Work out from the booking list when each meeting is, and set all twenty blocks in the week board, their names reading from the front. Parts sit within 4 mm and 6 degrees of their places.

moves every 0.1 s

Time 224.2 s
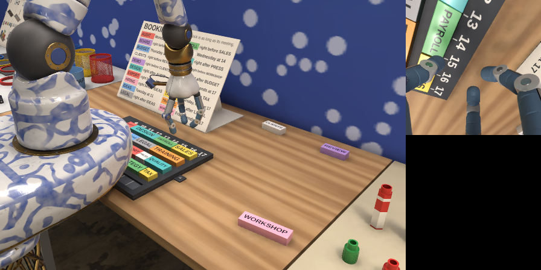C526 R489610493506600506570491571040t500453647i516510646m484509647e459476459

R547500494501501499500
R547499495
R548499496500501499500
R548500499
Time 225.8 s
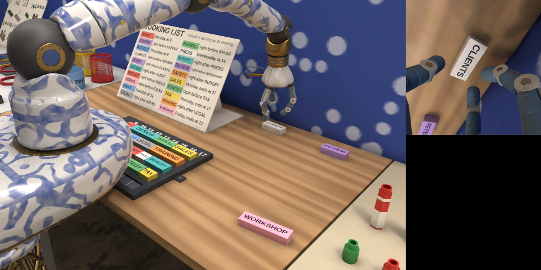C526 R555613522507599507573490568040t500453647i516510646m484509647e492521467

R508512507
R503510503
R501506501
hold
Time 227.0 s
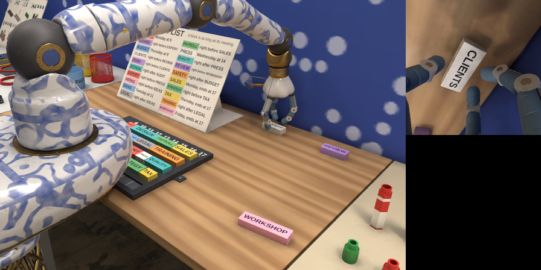C526 R557621523508599508573489567040t500453647i516510646m484509647e493529469

R499508500500499499500
R500505500
R500502500
hold
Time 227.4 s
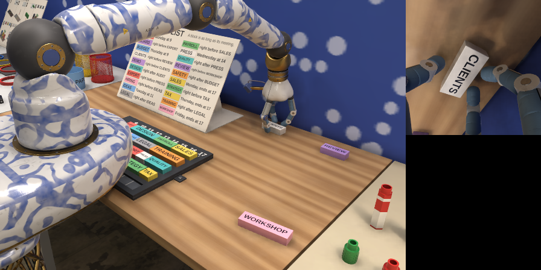C526 R556623523509599508572488568040t500453647i516510646m484509647e493530469

hold
Rt500509500
Rt500508500
Rt500508500
Rt500507500
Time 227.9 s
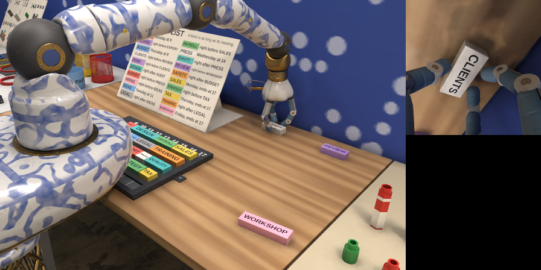C526 R556623523509599508572488568035t500461647i516510646m484509647e493530469

Rt500507500
Rt500507500
Rt500507499
Rt500509498i500499500m499500500
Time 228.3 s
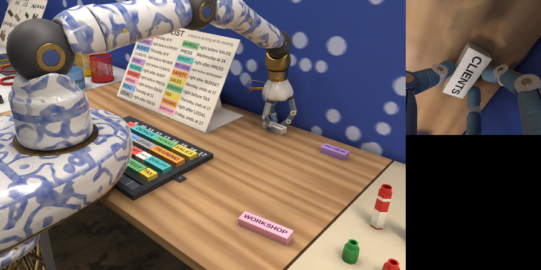C526 R556623523509599508572488568032t500467647i516511647m484510647e493530469

Rt500510497i501498500m499499499
Rt500511497i501496500m499497499
Rt500510497i501494500m499495499
Ri499494500
Ri498493499m501493500
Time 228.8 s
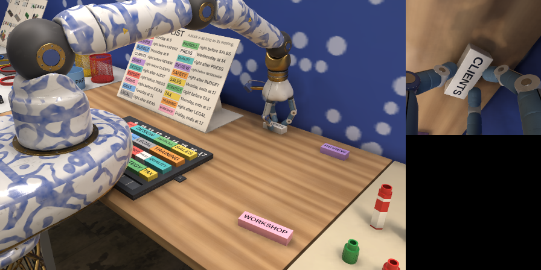C526 R556623523509599508572488568031t500470647i517512647m483512646e493530469

R500496500
R500491500
R499484499
R498478497
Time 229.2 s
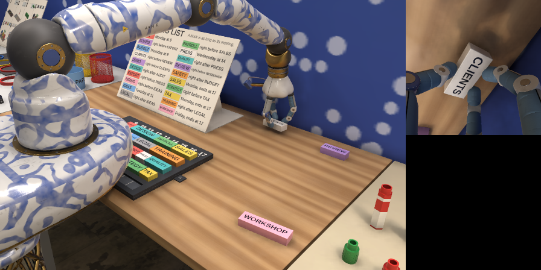C526 R556619523509599508572488568031t500469647i516511648m483511648e492527469

R492473492
R482473484
R473481476500500501500
R467490472500499501500
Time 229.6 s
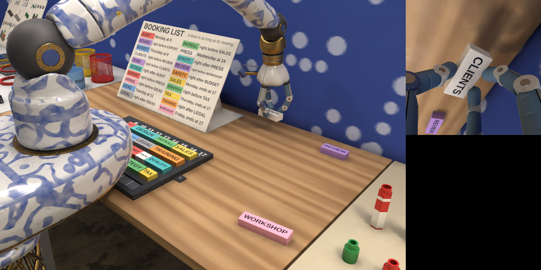C526 R551610518509599509572487568031t500469647i516511648m483511648e489509464

R465496470
R464498468499499501500
R464499467
R464500468499499502500
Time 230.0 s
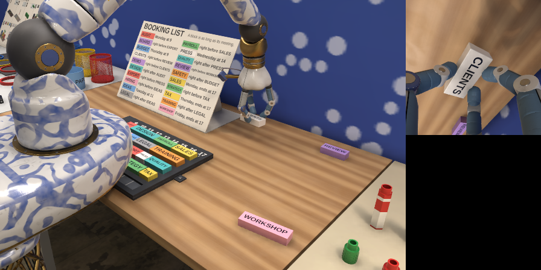C526 R534608503509599509571487569031t500469647i516511648m483511648e482492457

R463501471
R460500474499499501500
R458500481499498501500
R455500488
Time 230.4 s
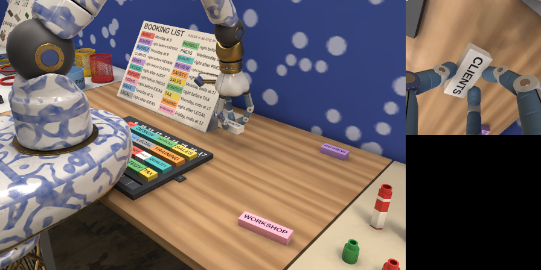C526 R519608493508599509570488570031t500469647i516511648m483511648e474482452

R453500495
R452500502500499501500
R453500506
R454500508499499501500
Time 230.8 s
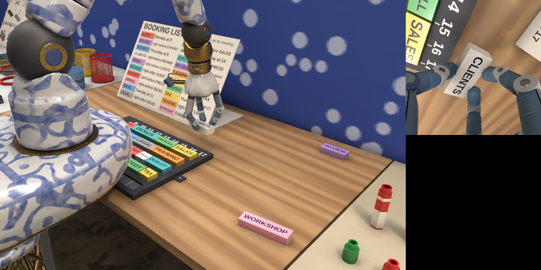C526 R497608492508599509569488571031t500469647i516511647m483511648e464476454

R453499509499499501500
R453499510
R456499508500499501500
R459499507
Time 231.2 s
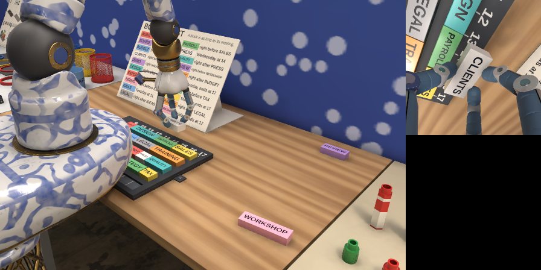C526 R477608495507599508568489572031t500469647i516511647m483511648e452473459

R466499506
R473500506
R482500504
R489500502
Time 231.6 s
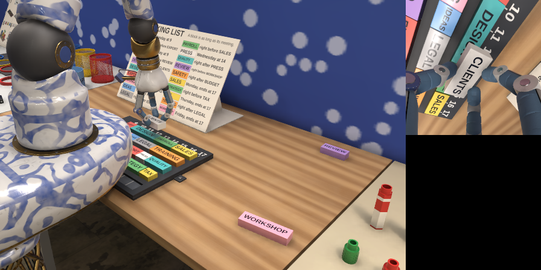C526 R465608498507599508568489572031t500469647i516511647m483511648e444472461

R495499501
hold
R500500500
hold
B499500500
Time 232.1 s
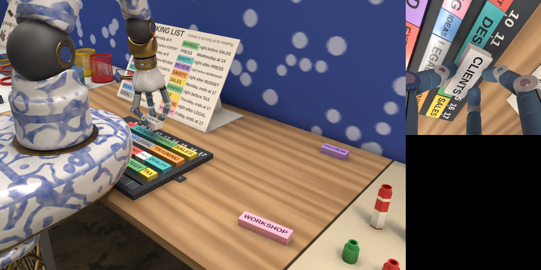C526 R463608498506599508568489572031t500469647i516511647m483511648e444472461

B491499500
B476498500
B461496500
B452495501
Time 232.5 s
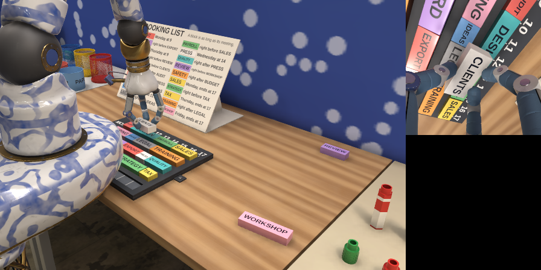C526 R459608493506599508568490572031t500469647i516511647m483511648e438472454

B451495501
B455496500
B466497500
B481498500
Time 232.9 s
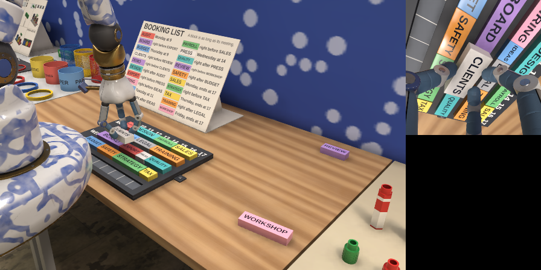C526 R446608475507599509568489572031t500469647i516511647m483511648e426472439

hold
hold
hold
hold
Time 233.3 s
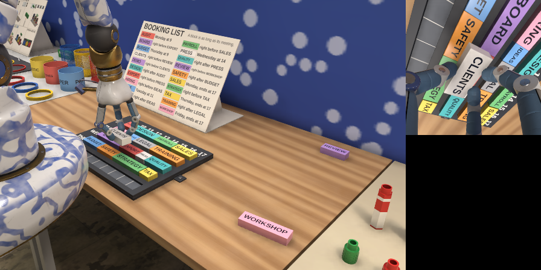C526 R445608474506599508568489572031t500469647i516511647m483511648e425472438

hold
R493500500
R483500498
R470501497
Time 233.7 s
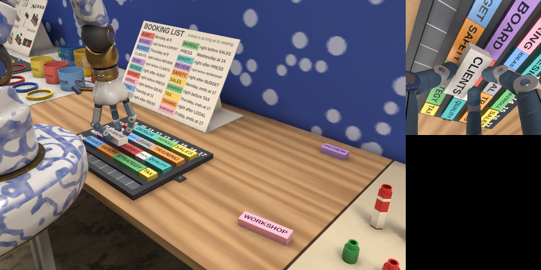C526 R442608474506599508568489572031t500469647i516511647m483511648e423472438

R461504497
R461512497
R467520496499499500500
R481521497
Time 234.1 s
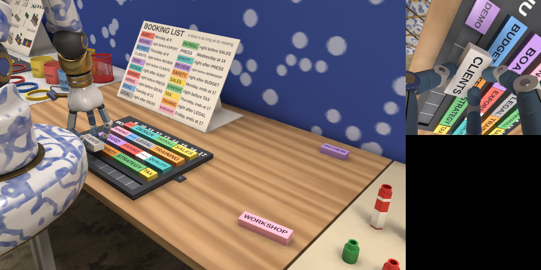C526 R426613473507599508568490573031t500469647i516511647m483511648e412474443

R493518499
R500510500
hold
hold
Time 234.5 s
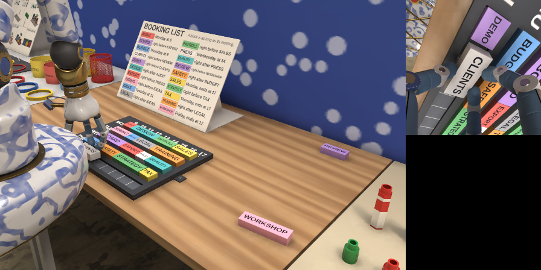C526 R424618472507599508568490573031t500469647i516511647m483511648e412477448

hold
hold
R498500500501500499500
R497501501502500498500
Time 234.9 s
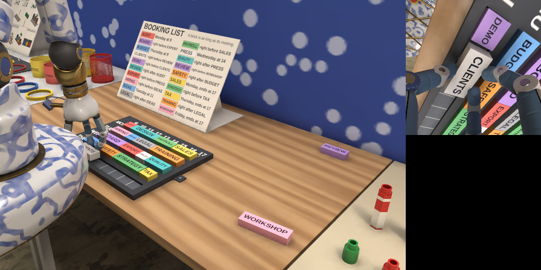C526 R424618472507599508567489573031t500469647i516511647m483511648e411477448

R497501501503499497500
R498501501502499497500
R499500500501500498500
R500500500
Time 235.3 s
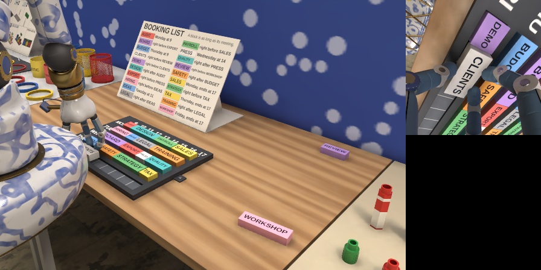C526 R423618473511599511567485573031t500469647i516511647m483511648e407478448

hold
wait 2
R500500500
R500501500
hold
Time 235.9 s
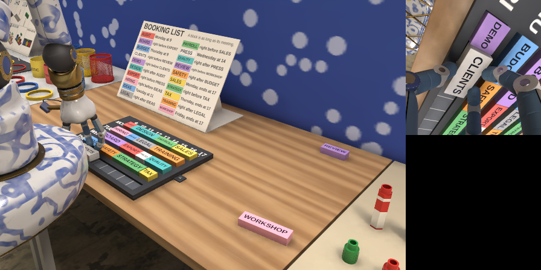C526 R423619473511599511567485573031t500469647i516511647m483511648e406478449

R500501499
R500502499
R500502500
R499501501
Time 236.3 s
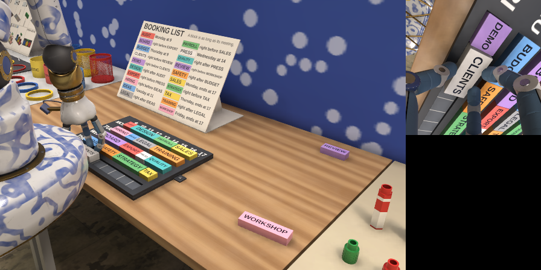C526 R423620473511599511567484573031t500469647i516511647m483511648e406479450

hold
R499501500
R499501500
hold
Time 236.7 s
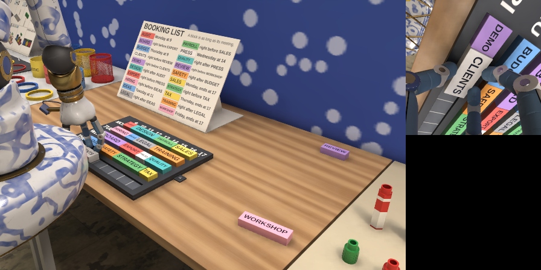C526 R423620473511599511567484573031t500469647i516511647m483511648e406479450

hold
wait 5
Rt500493501i503502500m497502500
Rt500493500
Rt500493500
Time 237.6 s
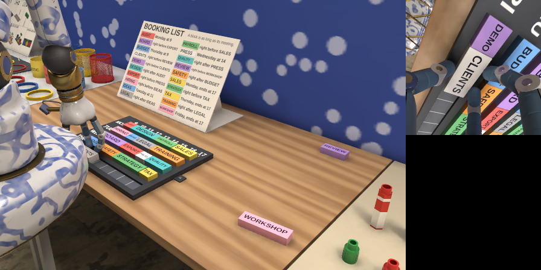C526 R423620473511599511567485573037t500465647i518513647m482512648e406479450

Rt500493500i504502500m496502500
Rt500493500i502500500m498500500
Rt500493500
Rt500494500
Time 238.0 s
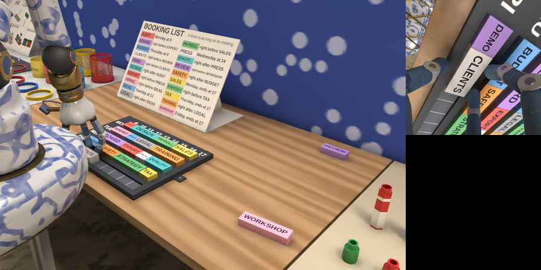C526 R423620473511599511567485573045t500457647i520513647m479513648e406479450

Rt500497499i501499499m500500499
hold
hold
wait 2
R500497500
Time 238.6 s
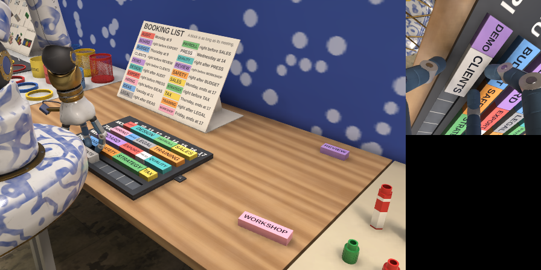C526 R423620473511599511567485573047t500455646i521512646m479513647e406479450

R500494500
R499489500
R499485500
R500483499
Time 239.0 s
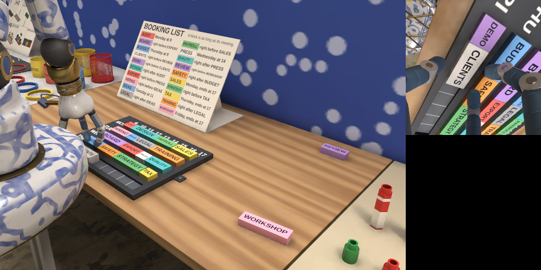C526 R422616473511599511567484573047t500455646i521512646m479513647e405476446

R500484500
R500488501
R500492501
R501496500
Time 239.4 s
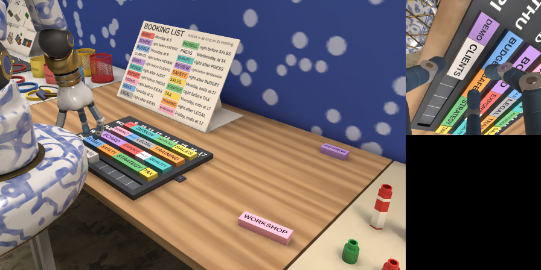C526 R422610473511599511567484573047t500455646i521512646m479513647e405472440

hold
hold
hold
B502500500
B508499500
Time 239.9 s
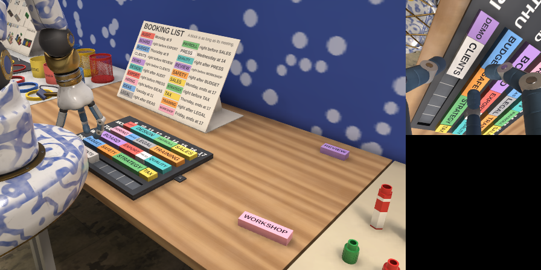C526 R423610473511599511566484573047t500455646i521512646m479513647e405472440

B517498500
R501500501 B526497500
B533496500
B538496500
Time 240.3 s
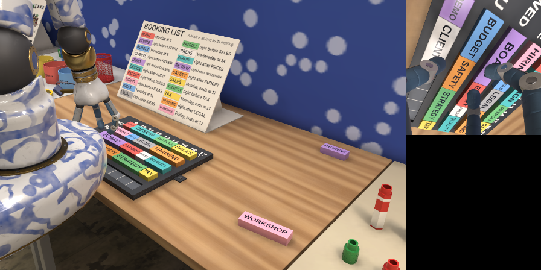C526 R432610481511599511567484573047t500455646i521512646m479513647e413472447

B541496501
B542496501
R500500500 B540495500
B536496500
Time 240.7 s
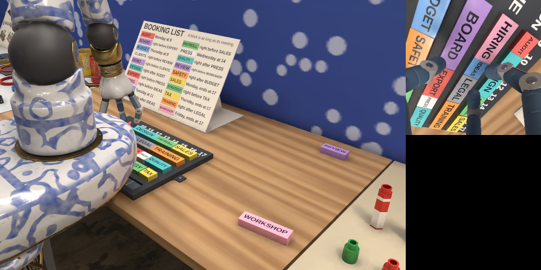C526 R445610493511599511566485573047t500455646i521512646m479513647e426472459

B530497500
B523497500
B515498500
hold
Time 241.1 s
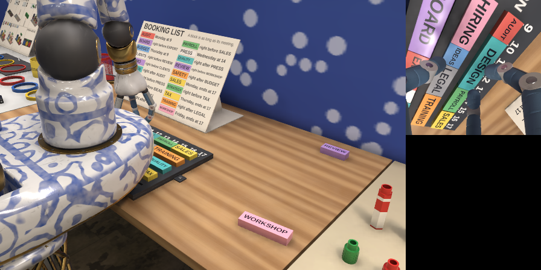C526 R452610499510599511566485573047t500455646i521512646m479513647e434472465

hold
hold
hold
hold
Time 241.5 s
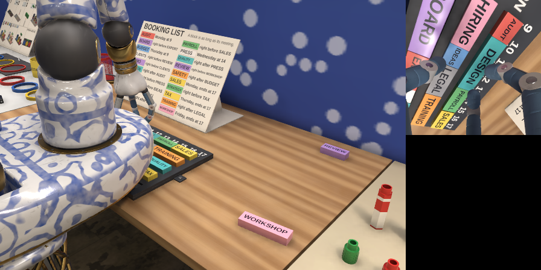C526 R452610498511599511566485573047t500455646i521512646m479513647e434472466

hold
R504500499
R510500499
R518500498
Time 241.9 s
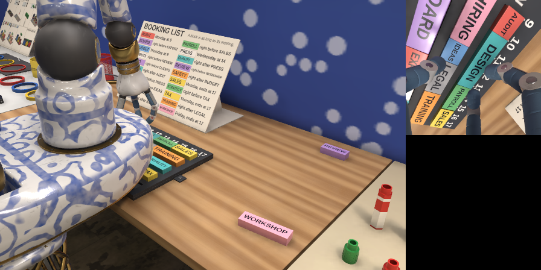C526 R454610498511599511566485573047t500455646i521512646m479513647e436472466

R525499497
R534499496
R541499496
R546500495
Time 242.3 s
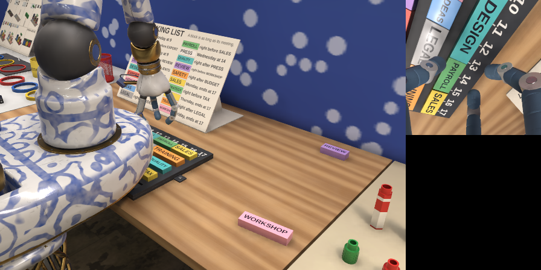C526 R468610497510599511566485573047t500455646i521512646m479513647e447472465

R549500494499500501500
R550500494
R550500495
R550500495
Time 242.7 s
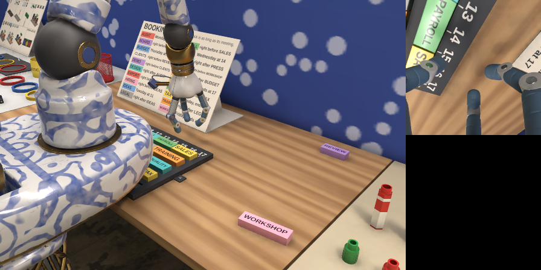C526 R492610494509599510566486573047t500455646i521512646m479513647e464474461

R551500494
R551500493
R550499494
R550499494500500500500
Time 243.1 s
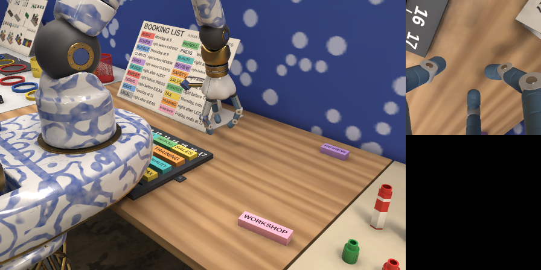C526 R513610492509599510566486573047t500455646i521512646m479513647e478477455

R550500495
R550500495
R550500495
R550500495500500500500
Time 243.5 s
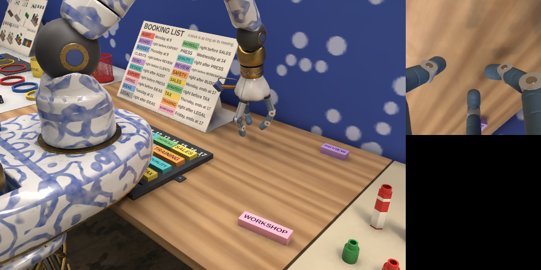C526 R535610490508599510567487574047t500455646i521512646m479513647e490484450

R550500495
R550500495
R549500495
R550500495499501499500
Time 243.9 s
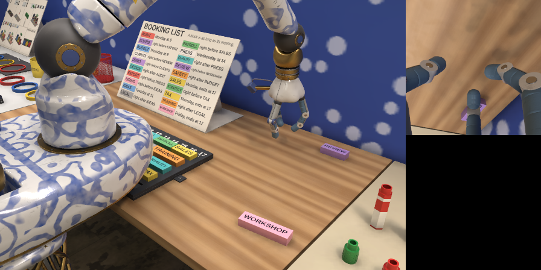C526 R557610488507599509567488574047t500455646i521512646m479513647e501493447

R550500495
R550500495500500500500
R550500495
R548502495
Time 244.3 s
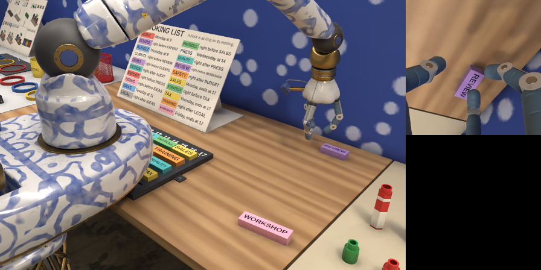C526 R579610486506599509567489573047t500455646i521512646m479513647e510507446

R543504496
R533509497
R522514498
R511514499
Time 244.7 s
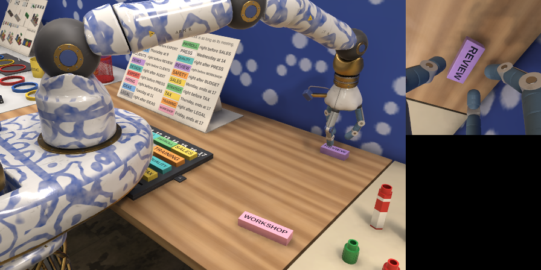C526 R591614484506599509567489573047t500455646i521512646m479513647e516525446

R504511500
R500506500
hold
hold
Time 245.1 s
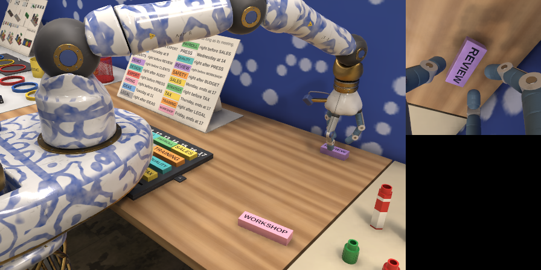C526 R591617484507599509567489573047t500455646i521512646m479513647e517528447

hold
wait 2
R501499501
hold
hold
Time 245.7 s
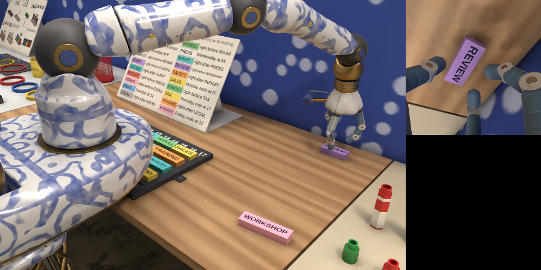C526 R592617484507599509567488573047t500455646i521512646m479513647e517528447

hold
R500502500
R500504501
R500507501
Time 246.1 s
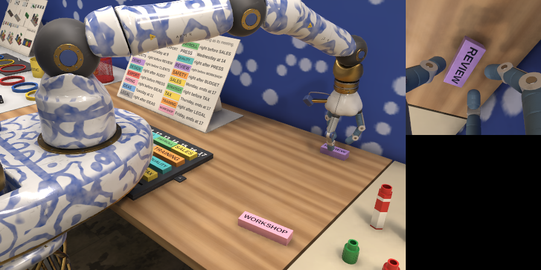C526 R592618485507599509567488573047t500455646i521512646m479513647e517529447

R500509500
R500511500500499500500
R500510500
R500508500
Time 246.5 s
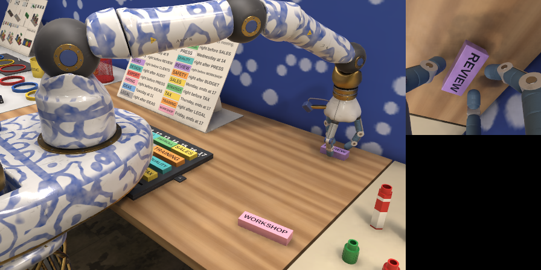C526 R592622485507599509566489574047t500455646i521512646m479513647e517532447

R499505500
R499502500
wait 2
Rt500505501i497498500m503498500
hold
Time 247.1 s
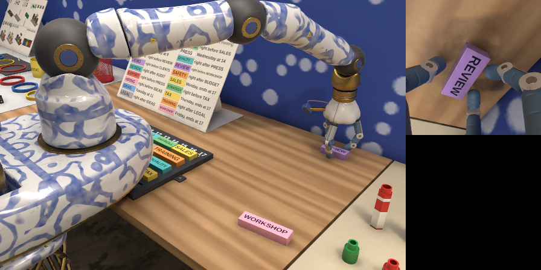C526 R592623485507599509566488574046t500455646i521512646m479512647e517533447

Rt500505501
Rt500506500m501499500
Rt500507500
R500500500t500507500
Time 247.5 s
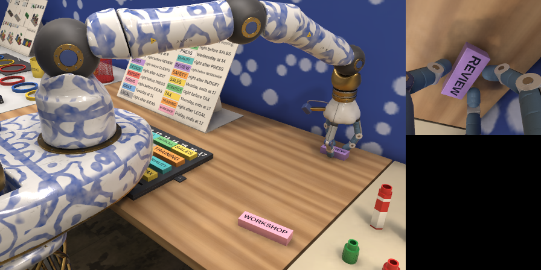C526 R592623485507599509566488574037t500463647i518510646m482511647e517533447

Rt500507500
Rt500507500
Rt500508499
Rt500509498m500498499
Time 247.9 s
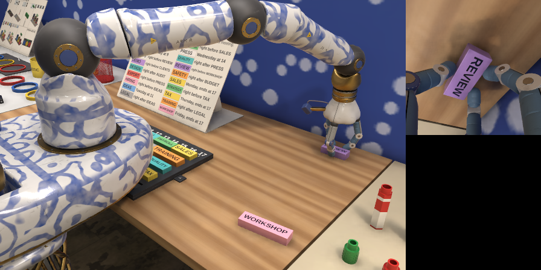C526 R592623485507599509566488574034t500468648i518511647m482512647e517533447

Rt500511497i500498500m500497499
Rt500511497i500496500m500495499
R500499500i500494500m501493499
R500496500t500510496i499493499m502493498
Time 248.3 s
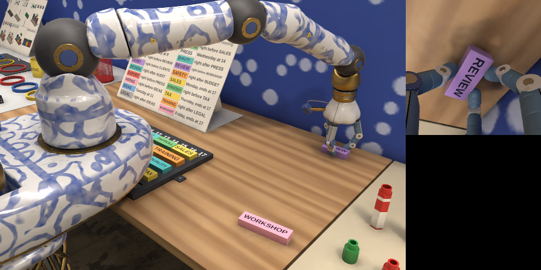C526 R592623485507599509566488574033t500471647i518513647m481513647e517533447

R500491500
R500482500
R497476501499500500500
R487472502
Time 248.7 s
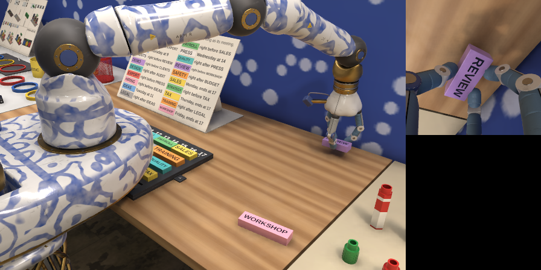C526 R592618485508599509566488574033t500470647i518512647m482512646e516527447

R474473503
R461481504
R453491505
R450497506
